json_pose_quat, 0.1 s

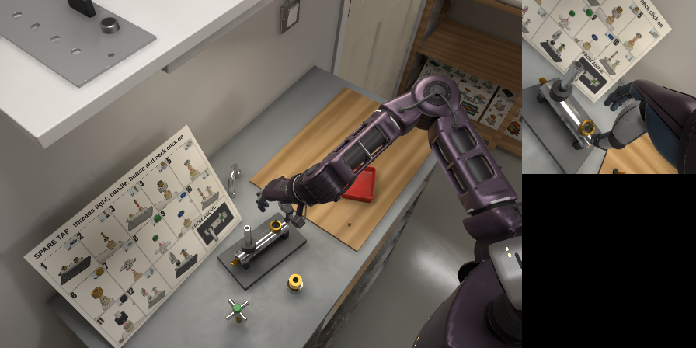R 503 -57 135, 0 0 -100, 100 8 0, 48, tips 13 9 104, 20 69 105, 5 70 105, -8 33 55, -18 33 50. Base. Camera 193 365 965, 39 -47 -79, -78 -63 -1
{"arm": {"position": [0.503, -0.057, 0.135], "rotation": [0.001, 0.680, 0.733, 0.001], "gripper": 0.048, "thumb": [0.013, 0.009, 0.104], "index": [0.020, 0.069, 0.105], "middle": [0.005, 0.070, 0.105], "ring": [-0.008, 0.033, 0.055], "little": [-0.018, 0.033, 0.050]}, "base": [0.000, 0.000, 0.000]}

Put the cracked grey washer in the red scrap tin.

{"arm": {"gripper": 0.050, "thumb": [0.012, 0.001, 0.105], "index": [0.017, 0.079, 0.106], "middle": [0.005, 0.052, 0.095], "ring": [-0.008, 0.034, 0.055], "little": [-0.017, 0.033, 0.050]}}
